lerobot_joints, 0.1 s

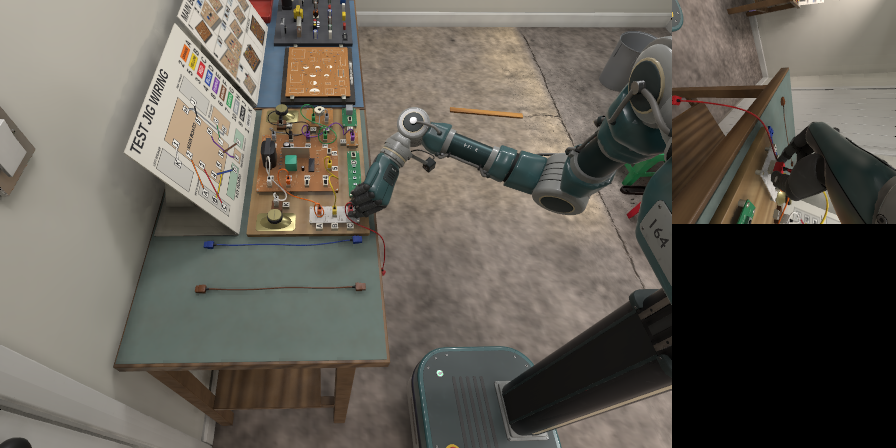R joints -11 18 33 94 -100 81 42, 421 -330 824, 73 6 -68, -1 100 8, 4, tips 17 32 124, 16 58 125, 7 45 62, -10 43 56, -22 42 51. Torso joints 777. Base. Camera 482 216 1550, -3 -57 -82, -100 2 1
{"j1.pos": -11.4, "j2.pos": 17.8, "j3.pos": 32.6, "j4.pos": 93.9, "j5.pos": -99.7, "j6.pos": 81.0, "j7.pos": 42.1, "grip.pos": 4, "thumb_x.pos": 16.7, "thumb_y.pos": 32.2, "thumb_z.pos": 124.3, "index_x.pos": 16.5, "index_y.pos": 58.1, "index_z.pos": 125.4, "middle_x.pos": 6.9, "middle_y.pos": 44.8, "middle_z.pos": 62.5, "ring_x.pos": -9.9, "ring_y.pos": 43.0, "ring_z.pos": 55.8, "little_x.pos": -21.7, "little_y.pos": 41.9, "little_z.pos": 50.7, "t1.pos": 777.2, "forward.pos": 0.0, "left.pos": 0.0, "turn_left.pos": 0.0}

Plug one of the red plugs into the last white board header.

{"j1.pos": -11.5, "j2.pos": 17.8, "j3.pos": 32.7, "j4.pos": 94.1, "j5.pos": -99.7, "j6.pos": 81.0, "j7.pos": 42.2, "grip.pos": 5, "thumb_x.pos": 16.7, "thumb_y.pos": 31.2, "thumb_z.pos": 124.3, "index_x.pos": 16.5, "index_y.pos": 59.0, "index_z.pos": 125.4, "middle_x.pos": 6.9, "middle_y.pos": 44.8, "middle_z.pos": 62.4, "ring_x.pos": -10.0, "ring_y.pos": 43.3, "ring_z.pos": 55.6, "little_x.pos": -21.4, "little_y.pos": 41.9, "little_z.pos": 50.7, "t1.pos": 777.2, "forward.pos": 0.0, "left.pos": 0.1, "turn_left.pos": 0.0}
